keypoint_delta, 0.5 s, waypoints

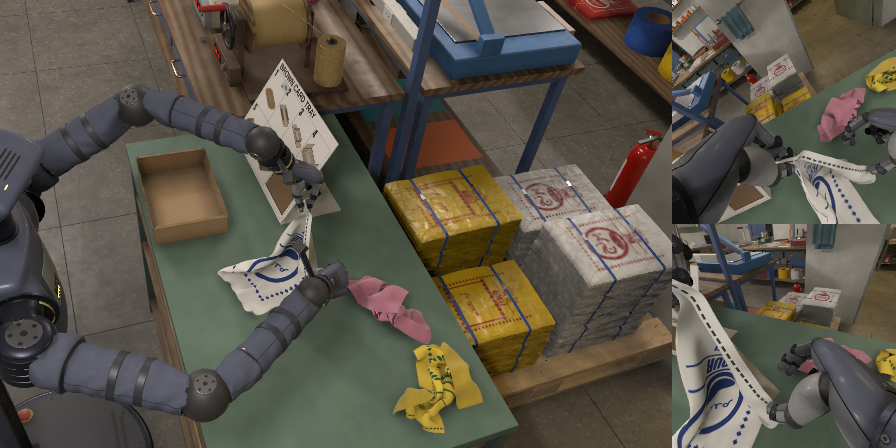R 98 1273 1062, -31 76 56, 87 -1 49, 45, tips 15 16 124, 24 77 126, 6 77 125, -10 41 66, -21 39 59. L 55 1142 1160, 4 100 -8, -90 0 -44, 0, tips 14 -38 125, 25 -48 125, 6 -48 126, -10 -43 56, -22 -42 51. Base. Camera 2270, 8 72 69, 99 -11 0

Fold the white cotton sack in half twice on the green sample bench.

R517478468496500497504501501t500500500i500500500m500500500r500500500l500500500 L500500500t504472488i496510496m498512493r500500500l501501500
